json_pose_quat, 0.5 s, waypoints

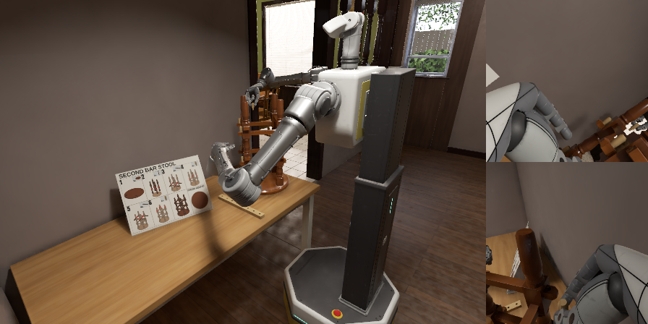R 726 -208 1061, -40 42 -82, 72 69 0, 0, tips 17 40 134, 17 63 135, 7 49 68, -11 47 60. L 575 167 932, 2 -100 0, -100 -2 0, 14, tips 15 -30 134, 16 -72 136, 7 -47 80, -11 -44 71. Base. Camera -406 1129 1411, 63 -68 -39, -75 -67 -4
{"right": {"position": [0.726, -0.208, 1.061], "rotation": [0.279, -0.372, -0.877, -0.120], "gripper": 0.000, "thumb": [0.017, 0.040, 0.134], "index": [0.017, 0.063, 0.135], "middle": [0.007, 0.049, 0.068], "ring": [-0.011, 0.047, 0.060]}, "left": {"position": [0.575, 0.167, 0.932], "rotation": [0.495, 0.505, -0.498, 0.503], "gripper": 0.014, "thumb": [0.015, -0.030, 0.134], "index": [0.016, -0.072, 0.136], "middle": [0.007, -0.047, 0.080], "ring": [-0.011, -0.044, 0.071]}, "base": [0.000, 0.000, 0.000]}

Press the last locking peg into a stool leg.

{"right": {"position": [0.742, -0.135, 1.053], "rotation": [0.274, -0.369, -0.879, -0.126], "thumb": [0.019, 0.066, 0.123], "index": [0.022, 0.038, 0.123], "middle": [0.007, 0.049, 0.067]}, "left": {"rotation": [0.495, 0.504, -0.497, 0.503], "gripper": 0.013, "middle": [0.007, -0.047, 0.079]}}
